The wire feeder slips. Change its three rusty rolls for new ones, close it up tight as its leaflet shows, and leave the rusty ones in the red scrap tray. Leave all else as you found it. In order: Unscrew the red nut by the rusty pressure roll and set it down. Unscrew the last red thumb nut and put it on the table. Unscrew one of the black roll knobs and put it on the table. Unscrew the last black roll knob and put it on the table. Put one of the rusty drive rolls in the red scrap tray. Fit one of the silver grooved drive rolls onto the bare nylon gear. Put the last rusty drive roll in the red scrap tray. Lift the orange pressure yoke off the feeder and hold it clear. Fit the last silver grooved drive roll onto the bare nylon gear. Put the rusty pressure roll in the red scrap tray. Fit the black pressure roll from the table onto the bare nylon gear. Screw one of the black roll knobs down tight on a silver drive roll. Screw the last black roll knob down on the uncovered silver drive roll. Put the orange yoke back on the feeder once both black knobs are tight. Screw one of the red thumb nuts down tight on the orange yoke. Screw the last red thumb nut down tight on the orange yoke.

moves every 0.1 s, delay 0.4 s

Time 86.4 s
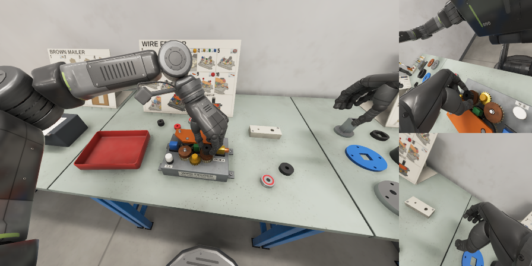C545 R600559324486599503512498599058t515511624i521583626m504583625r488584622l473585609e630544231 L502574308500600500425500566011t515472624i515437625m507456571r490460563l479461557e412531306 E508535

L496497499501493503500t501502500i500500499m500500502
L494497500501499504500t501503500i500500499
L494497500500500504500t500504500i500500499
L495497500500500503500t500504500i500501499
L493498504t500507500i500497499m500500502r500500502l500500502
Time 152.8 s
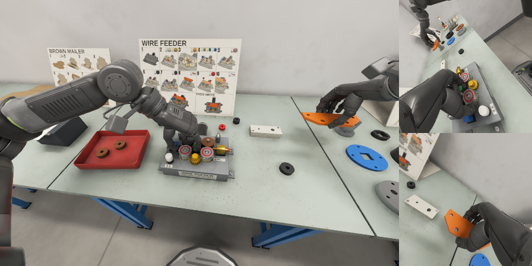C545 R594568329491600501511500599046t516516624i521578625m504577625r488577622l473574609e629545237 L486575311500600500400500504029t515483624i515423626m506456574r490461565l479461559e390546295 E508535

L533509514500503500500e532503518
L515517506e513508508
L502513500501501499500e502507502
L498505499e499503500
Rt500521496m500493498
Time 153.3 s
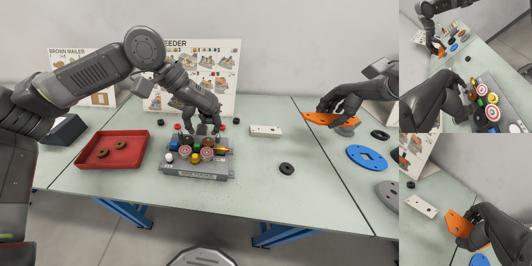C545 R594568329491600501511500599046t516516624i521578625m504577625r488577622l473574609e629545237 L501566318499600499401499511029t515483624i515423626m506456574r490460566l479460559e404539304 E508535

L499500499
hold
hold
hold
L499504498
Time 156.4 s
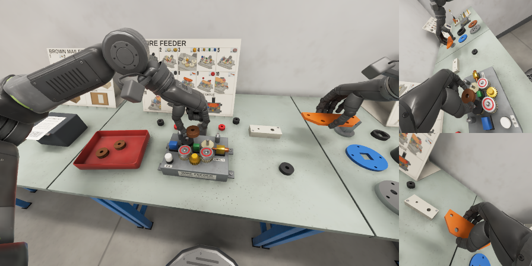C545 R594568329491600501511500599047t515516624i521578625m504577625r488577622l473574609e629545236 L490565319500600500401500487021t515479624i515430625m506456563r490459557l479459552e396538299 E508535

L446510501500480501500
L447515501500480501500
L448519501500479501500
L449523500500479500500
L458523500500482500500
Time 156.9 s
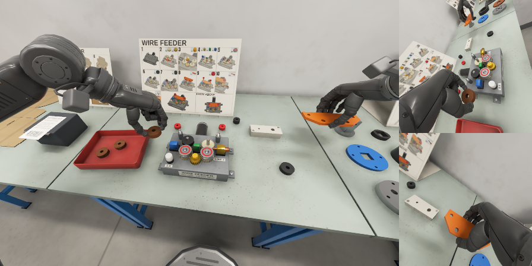C545 R594567329491600501511500599047t515516624i521578625m504577625r488577622l473574609e629545237 L462567321501600500412501452021t514478624i515430625m506455563r490458556l478458551e375542279 E508535

L471522500500487501500
L485515500500492501500
L494507499
L499501499
R500498499
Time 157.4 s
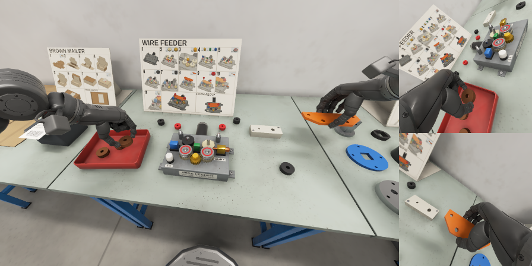C545 R595567329491600501511500599047t515516624i521578625m504577625r488577622l473574609e629545237 L438578322500600500433500425021t514478624i515430625m506455563r490458556l478458551e363549258 E508535

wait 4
L501498499
hold
hold
hold
L500507500
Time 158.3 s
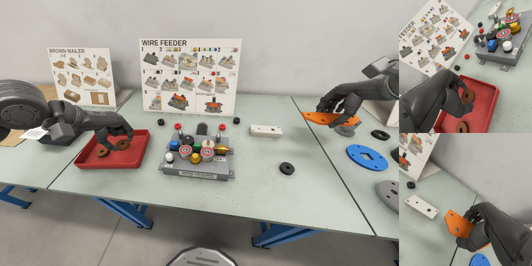C545 R595567329491600501511500599047t515516624i521578625m504577625r488577622l473574609e629545237 L435581322500600500437500422021t514478624i515430625m506455563r490458556l478458551e362550254 E508535

L499515500
L499520500
L498519500
L499515500
L499510499t502489498i502510498
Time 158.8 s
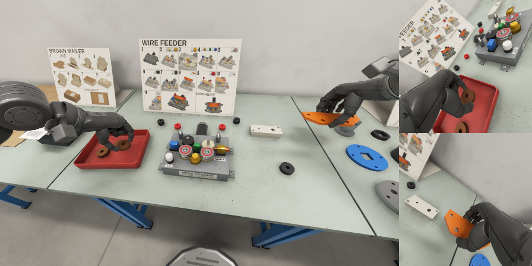C545 R594567329491600501511500599047t515516624i521578625m504577625r488577622l473574609e629545237 L435583322500600500437500423021t514478624i515430625m506455563r490458556l478458551e362550254 E508535

L500505499t501496500i501503500
L500502499t500501500i500499500
Lt499501500i499499500
Lt499502500i499498500
Lt500502500i500498500
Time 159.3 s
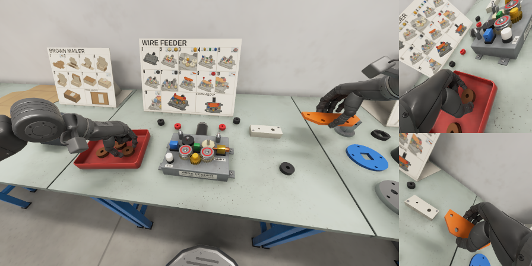C545 R594567329491600501511500599047t515516624i521578625m504577625r488577622l473574609e629545237 L435591323500600500437500423021t514478624i515430625m506455563r490458556l478458551e362551252 E508535

Lt500503500i500497500
Rt501521496m500493499r499497500
Lt500501500i500497500m500501504r500501502l500501502
Lt501500500m500501506r500502506l500501503
Lm500500507
Lm500500506l501502505
Lm500500505r500500502
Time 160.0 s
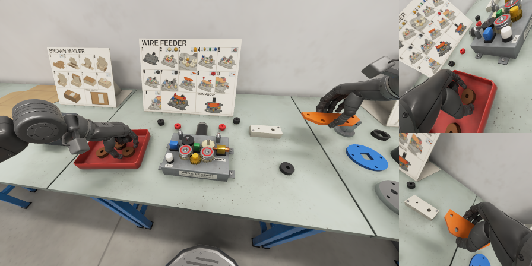C545 R595567329491600501511500599047t515516624i521578625m504578625r487577622l473574609e629545237 L435592323500600500437500422028t514483624i514425625m506455563r490458556l478458551e361551252 E508535

Lm500500504r500500502l500501504
Lr500500502l500500502
Lr500500502l500500502
L501492499r500500502
L502481498500502500500
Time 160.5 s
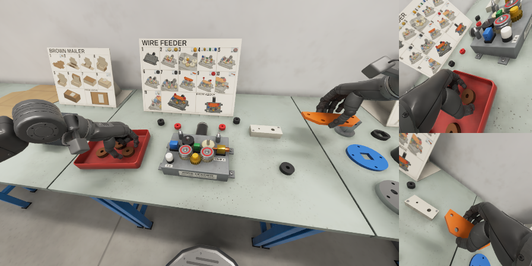C545 R594567329491600501511500599047t516516624i521578625m504578625r487577622l473574609e629545237 L435592323500600500437500422028t515483624i514424625m506456572r490460563l479461557e361551252 E508535

L508470498500504500500t500502500i500498500
L518462497500505500500
L530461495500505500500e508488529
L540464493500505500500e513484535
L547470492500506500500e518482540
L550475492500506500500
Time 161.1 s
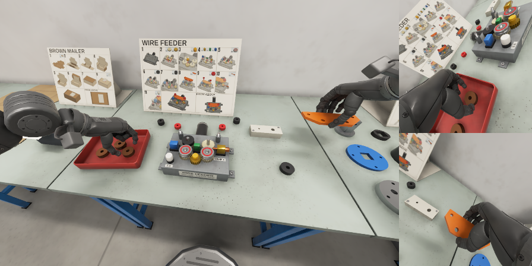C545 R595567329491600501511500599047t516516624i521578625m504578625r487577622l473574609e629545237 L436585322500600500435500424029t515483624i514423625m506456574r490460566l479461560e362550254 E508535

L552480492500506500500
L554486491500506499500
L555491491500506499500
L556495491500506499500e539482539
L556498491500506500500
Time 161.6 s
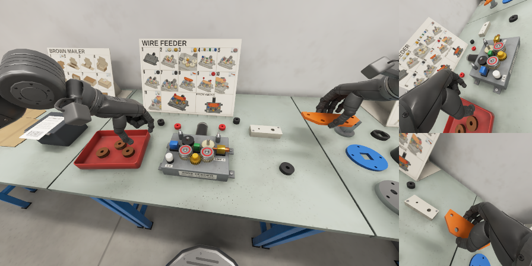C545 R595568329491600501511500599047t516516624i521578625m504578625r487577622l473574609e629545237 L456569319499600500428500431031t515485624i515422625m506456574r490460566l479461560e370543272 E508535

L557499491500506500500
L557499491500505499500
L557499491500505499500
Rt499521496r501496499 L556499491501506499500e551489524
L556499491501506499500e553487519
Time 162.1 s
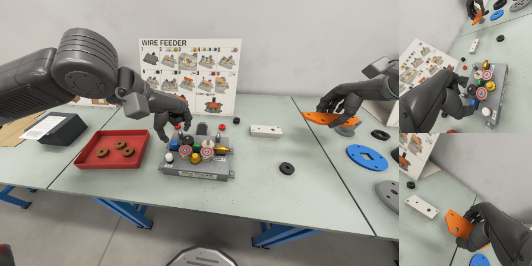C545 R594567329491600501511500599047t516516624i521578625m504578625r487577622l473574609e629545237 L484565315499600500421499439031t515485624i514422625m506456574r490460566l479461560e388534292 E508535

L555501491501506499500
L555505491500506500500
L554509491500506500500
L552513492500505499500
L550518492500505499500e550507505
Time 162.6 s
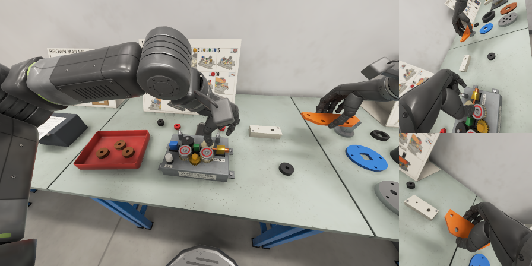C545 R594568329491600501511500599047t515516624i521578625m504578625r487577622l473574609e629545237 L513565310500600500415500447031t515485624i514422625m506456574r490460566l479461560e414529306 E508535

L549522492501506499500e547510503
L549525492501506499500e549512500
L549525493501506499500
L541523494500505499500
L525522495500503499500
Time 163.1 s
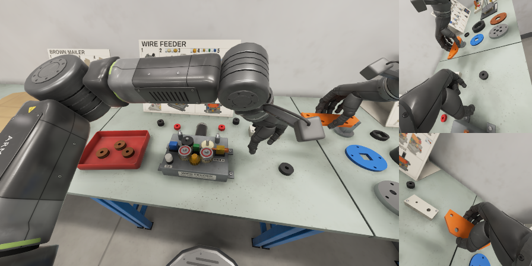C545 R594568329491600501511500599047t515516624i521578625m504578625r487577622l473574609e629545237 L540571306499600499411499455031t515485624i514422625m506456574r490460566l479461560e441529310 E508535

L511516498
L503507499501501499500
hold
hold
hold
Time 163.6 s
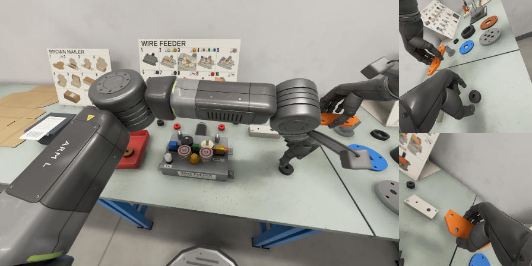C545 R594568329491600501511500599047t515516624i521578625m504578625r487577622l473574609e628545237 L562584302499600499407499464031t515485624i515422625m506456574r490460566l479461560e461536309 E508535

hold
L498499500
L498500500
L498506500
L498513500t500497500i500503500
L498516499t500495500i500505500
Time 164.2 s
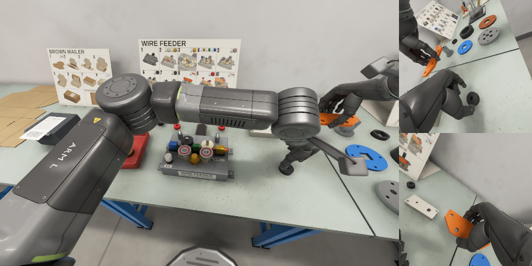C545 R594568329491600501511500599047t515516624i521578625m504578625r487577622l473574609e628545237 L563586302500600500406500465031t515485624i515422625m506456574r490460566l479461560e462538309 E508535

L498515499
L498509499t500496500i500505500
Lt500496500i500505500
Li500505500
Lt500502500i500505500
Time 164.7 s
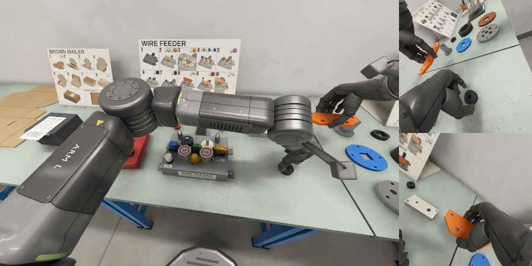C545 R594568329491600501511500599047t515516624i521578625m504578625r487577622l473574609e628545237 L563590302500600500406500465028t515483624i515424625m506456574r490460566l479461560e462540309 E508535

Lt501496499i501505499l500500499
Lt501490498i502510498m500500497r500500498l501500498
Lt501484497i502513497r500500497l501500497
Lm500500497
Lt501485497i501514496m500500497r500500497l501500497
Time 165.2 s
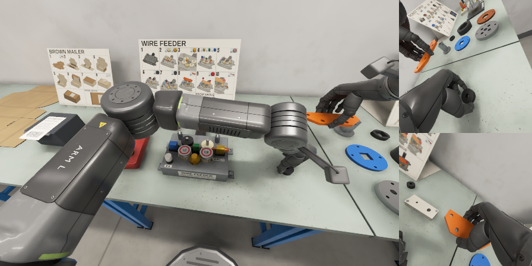C545 R594568329491600501511500599047t515516624i521578625m504578625r487577622l473574609e628545237 L563593302500600500406500465023t515481624i515429626m506456574r490460566l479461560e462542310 E508535

Lm500500497r500500497
Rt501521496r500497500 Lm500500497l500500498
L498498499m500500497r500500497l500500498
hold
Lm500500497r500499497l500499498
hold
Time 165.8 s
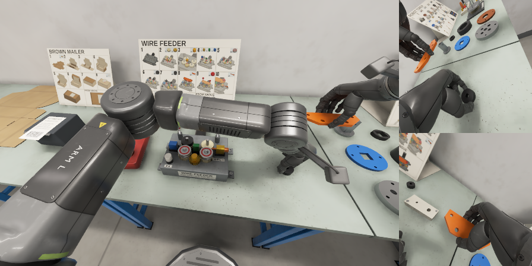C545 R594568329491600501511500599047t515516624i521578625m504578625r487577622l473574609e628545237 L563593302500600500406500465020t515479624i515430625m506456569r490460562l479461556e462542310 E508535

Lt501485497i502513497m500500497l500499498
hold
L498492500500501500500m500499498r499499499l500499499e500494499
L496481500500503500500e497489499
L489469502500506500500e489485500
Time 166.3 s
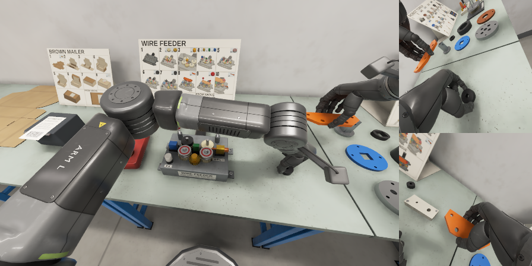C545 R594568329491600501511500599047t515516624i521578625m504578625r487577622l473574609e628545237 L563593302500600500406500465020t515479624i515431625m506456565r490459558l479460553e462542310 E508535

L478463504500508500500r500498499l500499499
L466462508500510500500
L456466510500511500500
L449470511500511500500
L447473512500510500500
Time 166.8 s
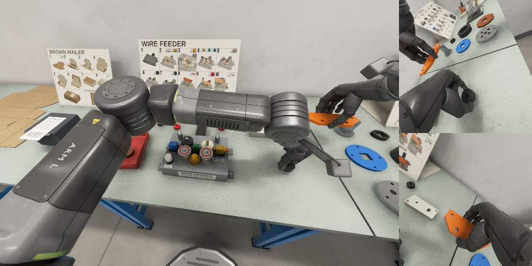C545 R594568329491600501511500599047t515516624i521578625m504578625r487577622l473574609e628545237 L561587303500600500405500469021t515478624i515430625m506455562r490459557l478459551e460538310 E508535

L446477512499510500500
L445482513499511500500e454505496
L444488513499511501500
L443493514500511501500
L445498513500510500500
